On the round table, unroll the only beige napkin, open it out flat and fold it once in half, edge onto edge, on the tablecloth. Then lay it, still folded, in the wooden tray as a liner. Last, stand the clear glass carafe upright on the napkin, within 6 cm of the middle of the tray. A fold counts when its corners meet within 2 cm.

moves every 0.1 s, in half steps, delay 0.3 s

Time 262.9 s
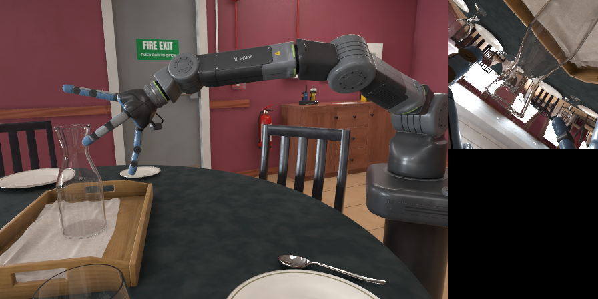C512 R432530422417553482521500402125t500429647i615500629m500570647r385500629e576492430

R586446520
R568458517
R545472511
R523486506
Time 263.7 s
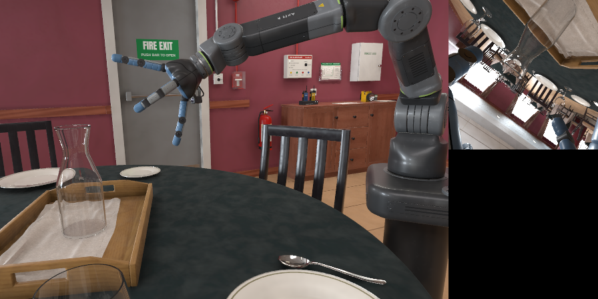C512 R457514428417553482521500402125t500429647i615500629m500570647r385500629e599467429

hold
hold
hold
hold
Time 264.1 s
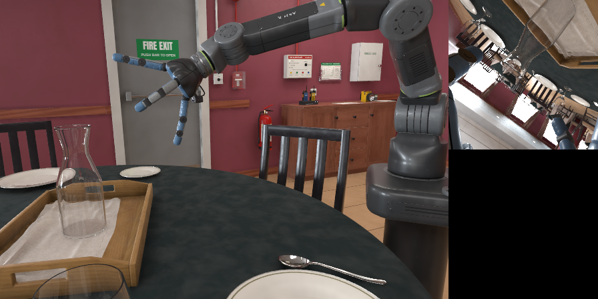C512 R457514428417553482521500402125t500429647i615500629m500570647r385500629e599467428

hold
hold
hold
hold
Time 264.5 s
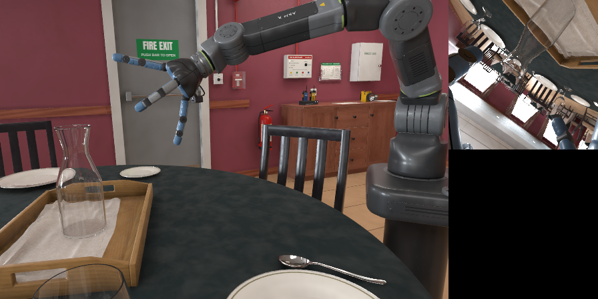C512 R457514428417553482521500402125t500429647i615500629m500570647r385500629e599467428

done
